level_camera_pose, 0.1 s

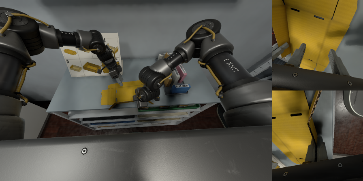R 1 553 264, -29 93 24, 14 28 -95, 2. L -104 508 392, 34 91 -23, -10 28 95, 56. Base. Head -3 58. Camera 583, 0 85 53, 100 0 0
R500638316471593524514528405002 L474627348534591477490528595056 B500500500 E500500

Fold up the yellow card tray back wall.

R500639316471592524513529405000 L474627354533588465489540591056
